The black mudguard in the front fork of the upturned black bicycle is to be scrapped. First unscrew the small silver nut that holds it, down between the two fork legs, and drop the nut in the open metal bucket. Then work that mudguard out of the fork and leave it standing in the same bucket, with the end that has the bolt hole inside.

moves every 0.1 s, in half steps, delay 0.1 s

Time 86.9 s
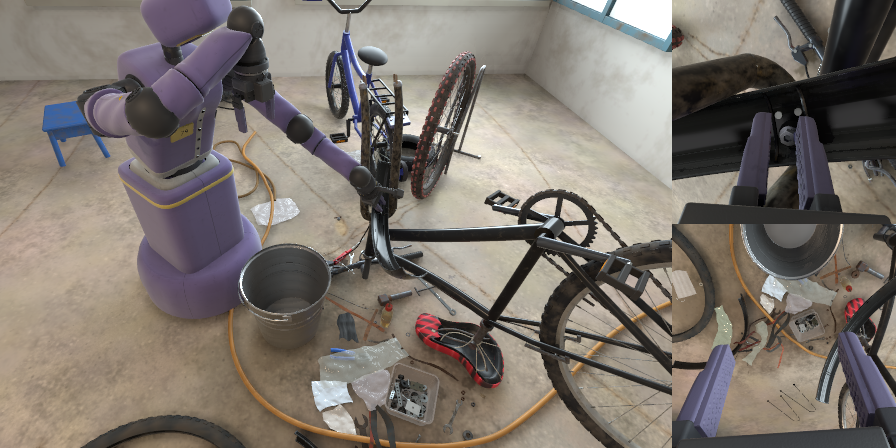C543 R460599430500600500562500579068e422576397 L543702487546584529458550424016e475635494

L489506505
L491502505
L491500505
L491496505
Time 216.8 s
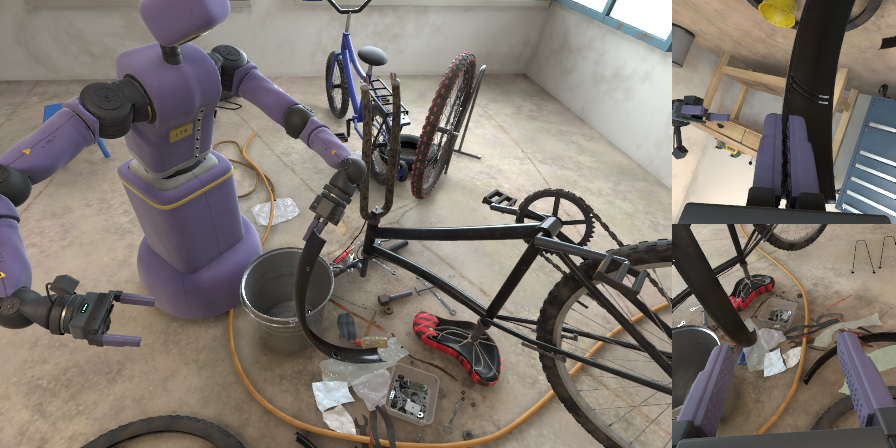C543 R422644339596526506506500400068e355604381 L487651395449562440585525453003e478616469

hold
L490496494500498500500
L486496485500496500500
L483496484499494498500
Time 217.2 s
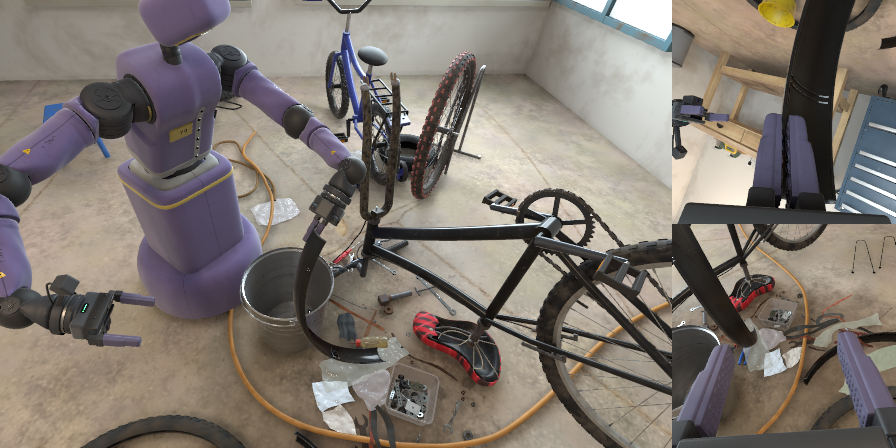C543 R422644339596526506506500400068e355604381 L486651393449562440585526454003e477615467

L484496488
L485494492498498501500
L486492494499498504500
L486492494
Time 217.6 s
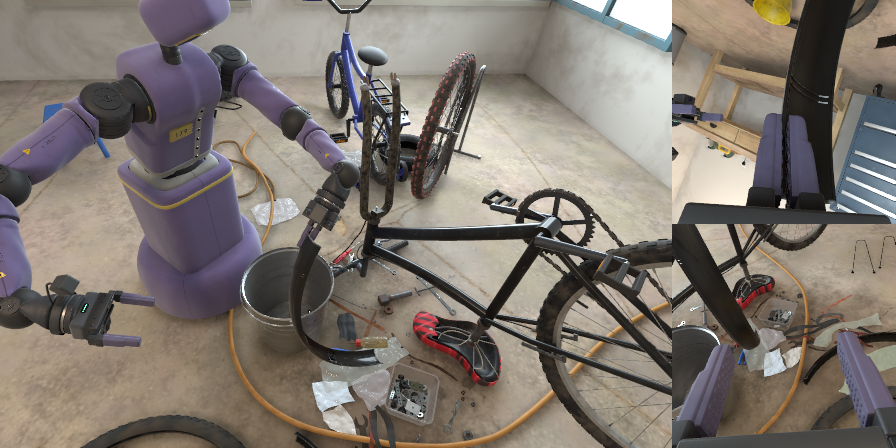C543 R422644339596526506506500400068e355604381 L484651390451562439586525456003e476615466

L484492494501498502500
L484492496
L484492496499498502500
L484492496499498504500
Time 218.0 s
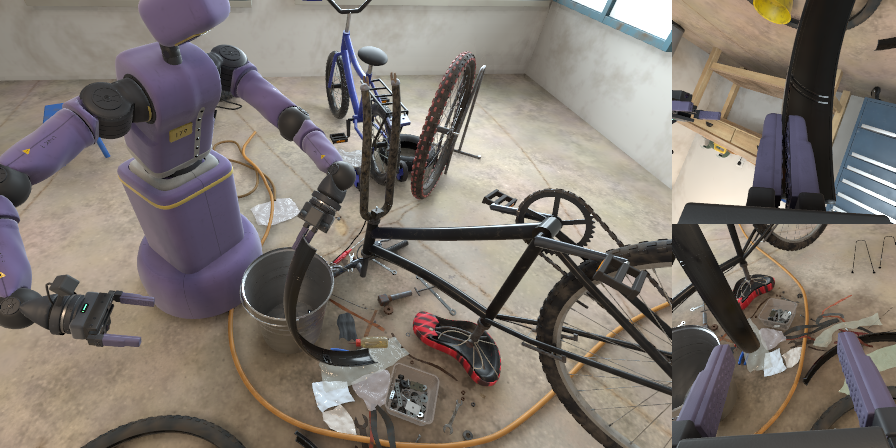C543 R422644339596526506506500400068e355604381 L482650387451563439587527458003e475615464

L486492495499498504500
L489492499499498504500
L492494502499498504500
L493496506501498504500
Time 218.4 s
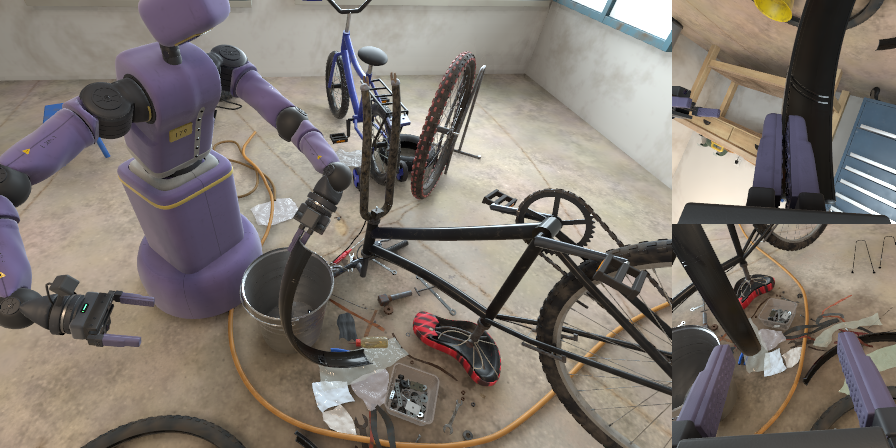C543 R422644339596526506506500400068e355604381 L480649385451562439587529460003e474615463

L496496507501496504500
L498496509
L500496508
L501496510501498504500
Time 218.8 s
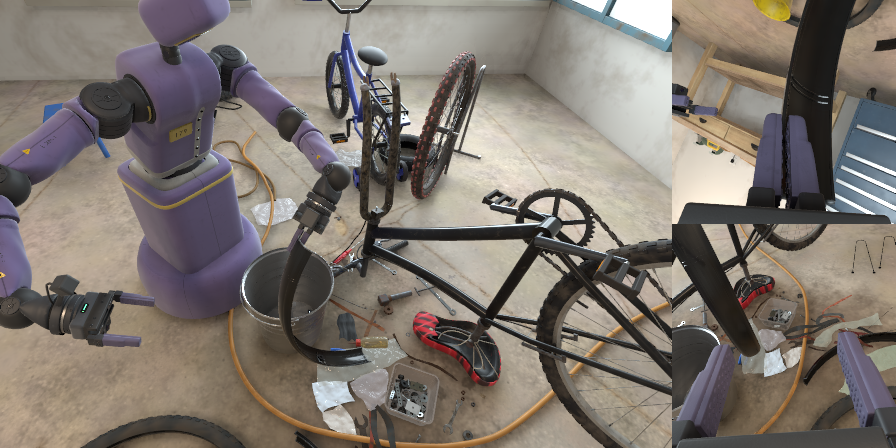C543 R422644339596526506506500400068e355604381 L480649385452562439587530462003e475615464

L501496510
L501496510503498503500
L501496510
L500496508501498504500
